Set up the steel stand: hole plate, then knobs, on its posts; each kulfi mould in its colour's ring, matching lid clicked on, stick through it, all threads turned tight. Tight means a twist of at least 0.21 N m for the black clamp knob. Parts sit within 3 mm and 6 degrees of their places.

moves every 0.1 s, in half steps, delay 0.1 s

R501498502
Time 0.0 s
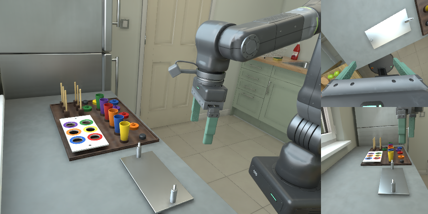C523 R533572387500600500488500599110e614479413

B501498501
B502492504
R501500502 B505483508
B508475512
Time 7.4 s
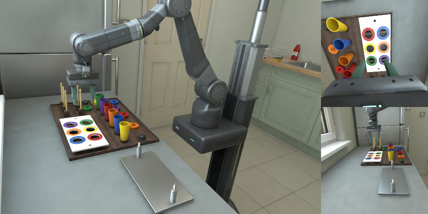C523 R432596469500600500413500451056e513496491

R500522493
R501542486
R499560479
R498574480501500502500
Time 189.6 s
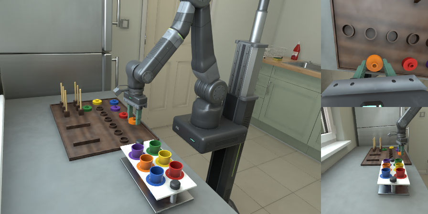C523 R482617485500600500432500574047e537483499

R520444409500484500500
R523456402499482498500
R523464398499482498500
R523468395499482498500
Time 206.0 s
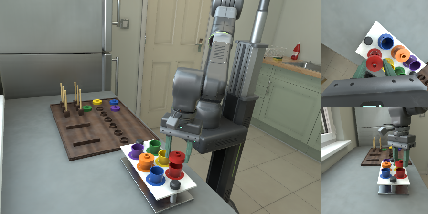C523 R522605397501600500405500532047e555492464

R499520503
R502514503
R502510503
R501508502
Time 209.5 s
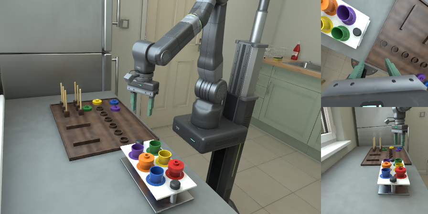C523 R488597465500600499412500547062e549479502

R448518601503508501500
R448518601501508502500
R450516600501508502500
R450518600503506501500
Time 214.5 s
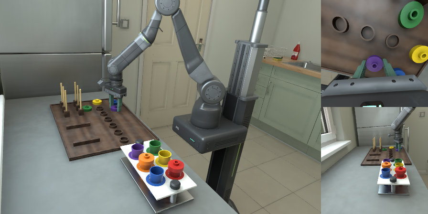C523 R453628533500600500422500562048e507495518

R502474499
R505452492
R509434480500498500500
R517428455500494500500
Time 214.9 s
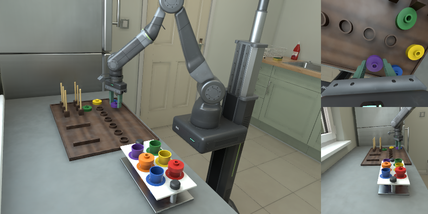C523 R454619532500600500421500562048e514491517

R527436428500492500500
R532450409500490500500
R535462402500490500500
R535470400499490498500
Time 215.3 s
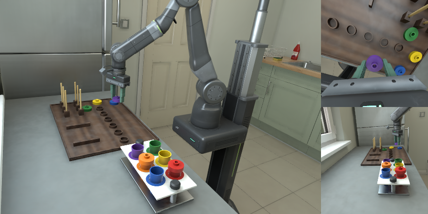C523 R460608514499600500417499556048e527485510

R535476400499488498500
R535480400499488498500
R536480397500490500500
R535480395498490501500
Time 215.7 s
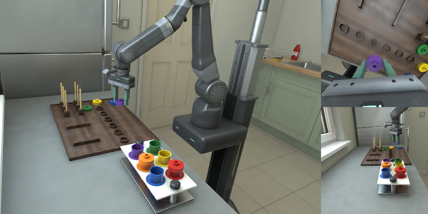C523 R467603492500600501413499549048e535483504

R536480397497488499500
R534480398499488498500
R534480398499488498500
R536482397497488499500
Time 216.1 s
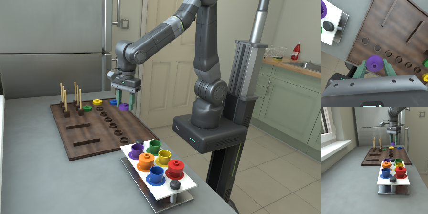C523 R474598469500600501409500542048e541482498

R534482398498490501500
R534480398500490500500
R533480396499488498500
R534482398497488499500
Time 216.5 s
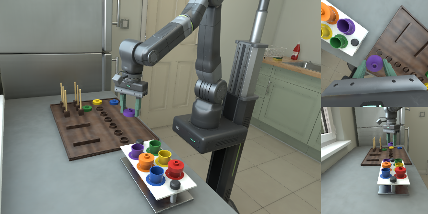C523 R482594447500600501406500534048e544483491

R534482398497490499500
R533484403499490498500
R530492410500490500500
R526504426498492501500
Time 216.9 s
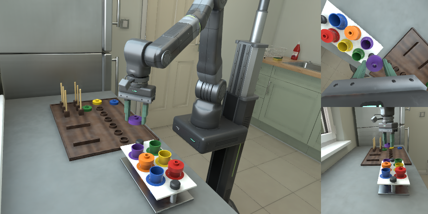C523 R489591426500600501404500527048e545485482

R521512445497494499500
R512516469499496498500
R504516488
R501510497
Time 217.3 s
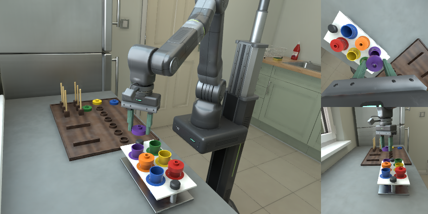C523 R491595417500600500403500524048e544488476

hold
hold
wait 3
R501498506
R500498507
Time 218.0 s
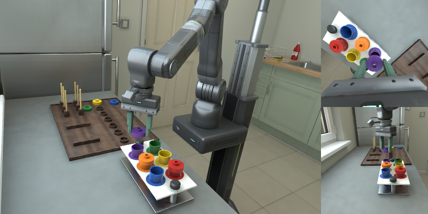C523 R491595417500600500403500524048e544488476

hold
hold
hold
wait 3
R501512502
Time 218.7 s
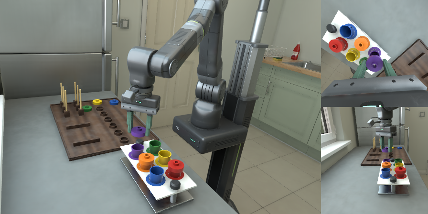C523 R491595418500600500403500524048e544488476

R501526502
R501542502
R501550502
R501546502
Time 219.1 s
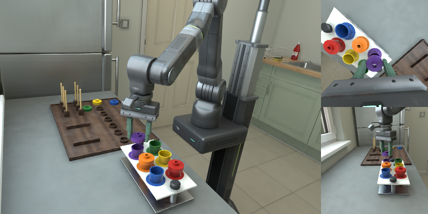C523 R491604418501600501403500524048e542490473

R501534502498500501500
R501522502
R501514502
R501508502
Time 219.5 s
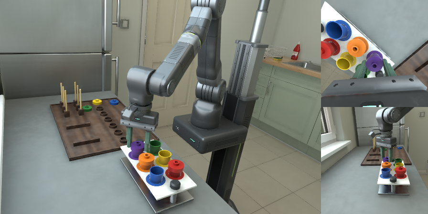C523 R491610417500600500403500524048e540492470

R501506502
R502506503
R502506503
R502506503
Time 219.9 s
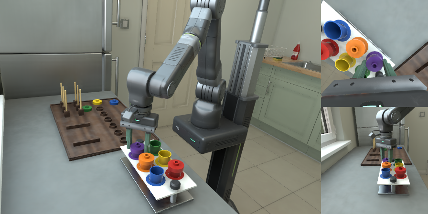C523 R491610417500600500403500524048e540492470

hold
hold
R502502503502500499514
R502500503
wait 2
R501498502
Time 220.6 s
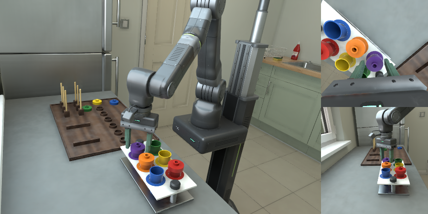C523 R491611418500600500403500524062e540493469

hold
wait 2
R501486502
R499472505
R491454517498502501500
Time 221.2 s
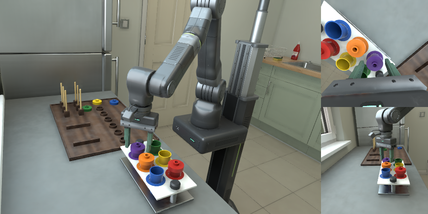C523 R491608418500600500403500524062e541492471

R482442532498504501509
R464442557500506500500
R449452579500510500500
R442466590500512500500
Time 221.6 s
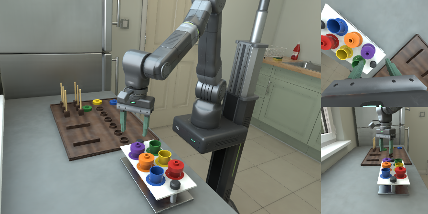C523 R484596429500600500404500528071e541487481

R442474593500512500500
R440478594502512499500
R440478594503512501500
R439480593501512502500
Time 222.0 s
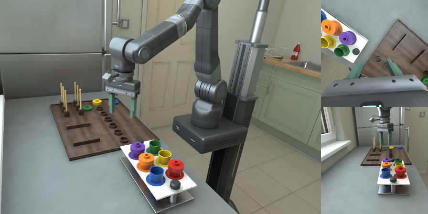C523 R469591451500600500407500538071e538485490

R441480592500512500500
R440480594500512500500
R440480594501512502500
R442480593501512502500
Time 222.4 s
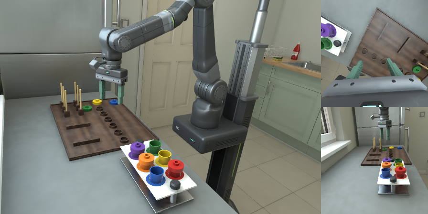C523 R457587469500600499411501545071e534484497

R441480592501512502500
R441480592503512501500
R441480592502512499500
R439484593500512500500
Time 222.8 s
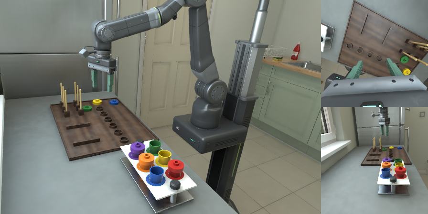C523 R444583489501600500415501553071e527486503

R440486594501512502500
R442492593501512502500
R441498592501512502500
R441512592501512502500
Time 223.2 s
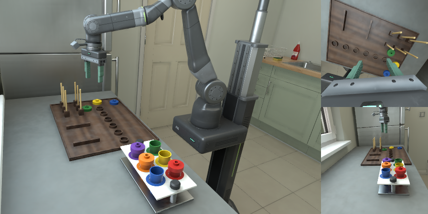C523 R431582509500600499420500560071e517490509

R445528587500512500500
R458554570500510500500
R470576548503508501500
R487590524
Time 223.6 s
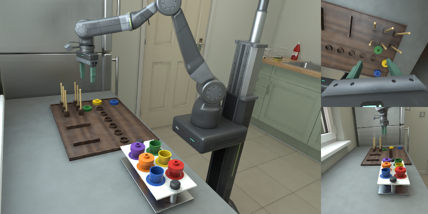C523 R420593524501600500425501566071e505497514

R497594507501500502500
R503582498
R503564498
R503542498
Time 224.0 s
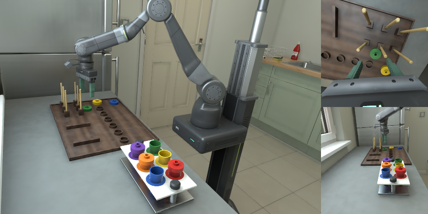C523 R420611525500600500425500566071e498503514

R503526498
R502510499
hold
hold
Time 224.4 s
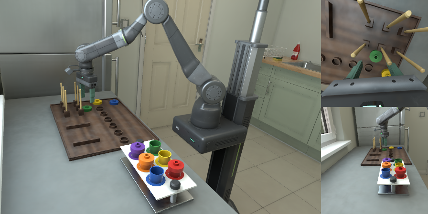C523 R420615525500600500425500566071e496504514

hold
hold
R503498498
R505498497
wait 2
R502498499
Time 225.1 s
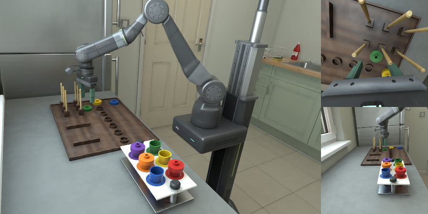C523 R420614525500600500425500566071e496504514

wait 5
R503508498
R503520498
R502536499
R502546499
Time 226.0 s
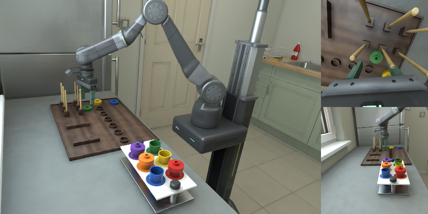C523 R420619525500600500425500566071e494506514

R503546501
R503536501
R504524500
R502512499
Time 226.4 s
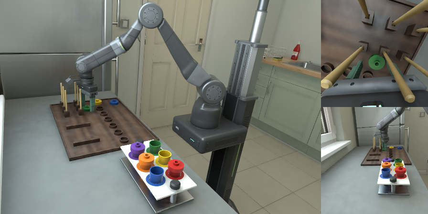C523 R420627525500600500425500566071e491509513

R502504499
hold
R503498498500500500460
R503498498500500500460
R502498499500500500460
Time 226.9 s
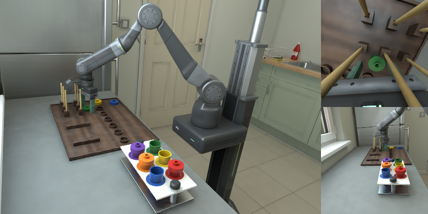C523 R420628525500600500425500566071e490510513

hold
R503498501500500500460
R503498501500500500490
R502498499500500500490
R502498499500500500490
hold
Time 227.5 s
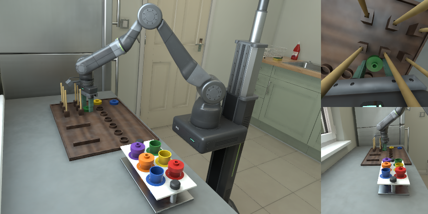C523 R420628525500600500425500566047e490510513

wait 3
R503488498
R503472498
R503446498
R505426497500502500500
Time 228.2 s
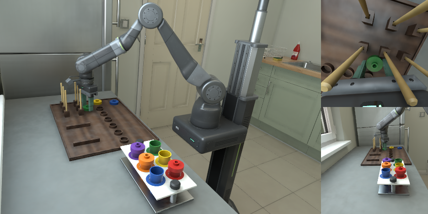C523 R420624525500600500425500566047e493507513

R519412482500506500500
R536410462500512500500
R552422443500516500500
R561440431500520500500
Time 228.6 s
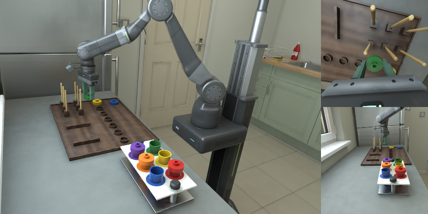C523 R425606519500600500430500571047e505497511

R568456422500524500500
R571466420500524500500
R573474419499524498500
R574480416499526498500
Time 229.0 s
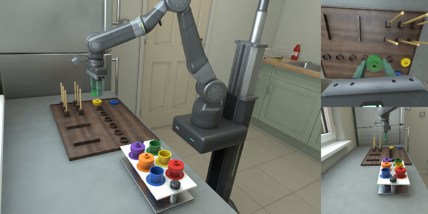C523 R441597500500600500445500583047e520489505

R575484415500526500500
R576488417500524500500
R576490417497524499500
R574490416497526499500
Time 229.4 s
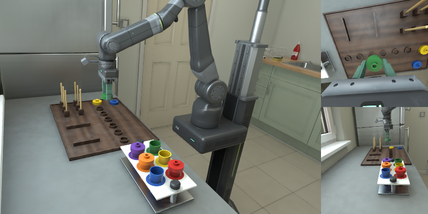C523 R455594484500600501459499591047e532484501

R574490416499526498500
R575492415499526498500
R574492416498526501500
R575492418498526501500
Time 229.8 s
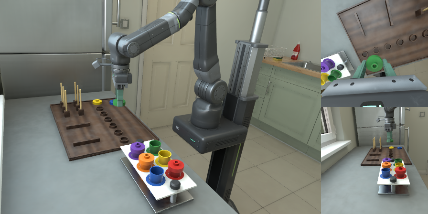C523 R471593466500600500478500598047e542482497

R575490418499524498500
R574492416499524498500
R572492415499526498500
R574492416499526498500
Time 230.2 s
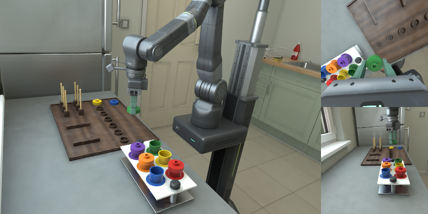C523 R487591447500600501497499600047e549481494

R571496420497524499500
R565502426498522501500
R554510438500518500500
R540518453499514498500
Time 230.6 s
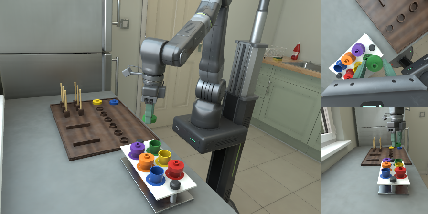C523 R503591429499600501516499599047e553482488

R521520473
R510518489497504499500
R503512501
R501502502500500500500
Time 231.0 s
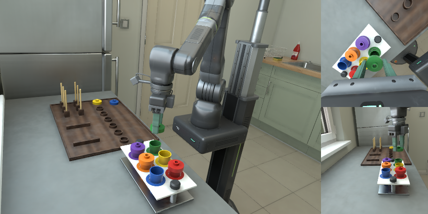C523 R506595425500600500520500598047e552483485

hold
hold
R499500503
hold
hold
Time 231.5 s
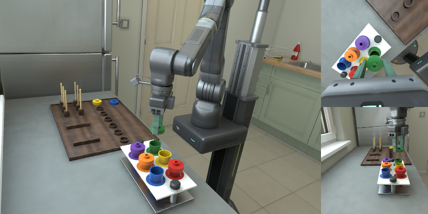C523 R506595425500600500520500598047e552483485

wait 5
R499500503
hold
R500498504
hold
R499498503
R498502501
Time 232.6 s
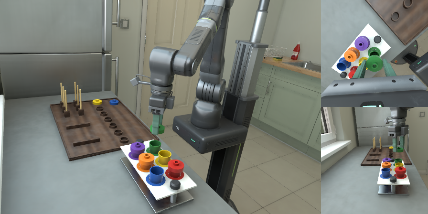C523 R506595426500600500520500598047e552483485

R499512503
R499526503
R498542504
R498552504
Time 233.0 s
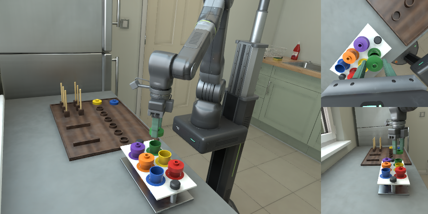C523 R505601426500600500520500598047e551484482

R499546503
R501534502
R502522503
R501514502
